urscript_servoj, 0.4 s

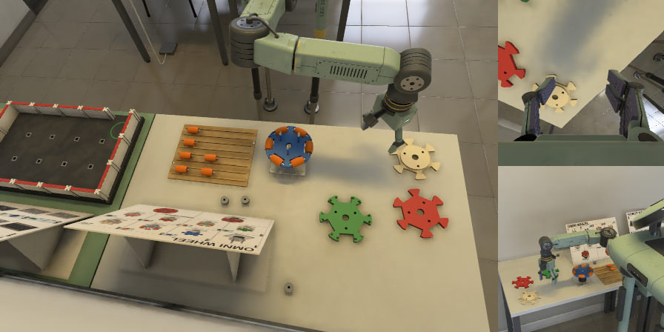R joints 10 106 -91 95 -74 88 137, 638 331 94, -1 0 -100, -79 -61 1, 87. Torso joints 615. Base. Camera 1153 135 838, -45 -18 -88, -17 98 -12
servoj([0.1674, 1.8468, -1.5899, 1.6567, -1.2902, 1.5347, 2.3892])
rq_move(71)
set_torso([0.615])
set_base([0.000, 0.000, 0.0000])

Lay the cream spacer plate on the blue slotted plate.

servoj([-0.1022, 1.7779, -1.6753, 1.3887, -1.3457, 1.5072, 2.3278])
rq_move(55)
